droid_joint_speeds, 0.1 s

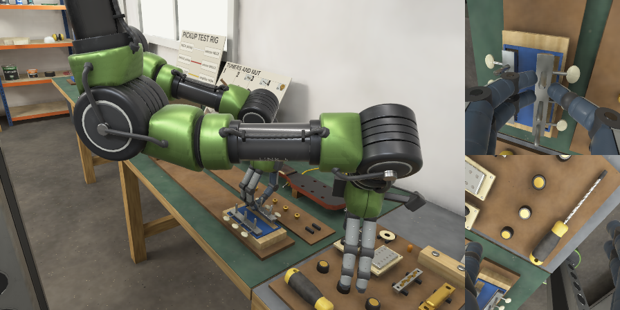R joints 42 2 93 40 -92 96, 425 -441 130, 0 0 -100, -72 -69 0, 126, tips 0 -75 146, 12 74 147, -12 74 147. L joints -48 23 55 -22 -64 -121, 434 -155 63, -26 0 -97, 96 7 -26, 10, tips 0 14 144, 12 -13 146, -12 -13 147. Torso joints 842. Base. Camera 13 -708 505, 49 77 -42, 85 -53 2

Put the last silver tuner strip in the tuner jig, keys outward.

[0.00, 0.00, 0.00, 0.00, 0.00, 0.00, 0.00, 0.000, 0.000, 0.000, 0.000, 0.000, 0.000, 0.000, 0.000, 0.000, 0.02, 0.04, -0.12, 0.02, 0.12, 0.02, 1.00, 0.000, 0.000, 0.000, 0.000, 0.000, 0.000, 0.000, 0.000, 0.000, 0.000, 0.000, 0.000, 0.00]
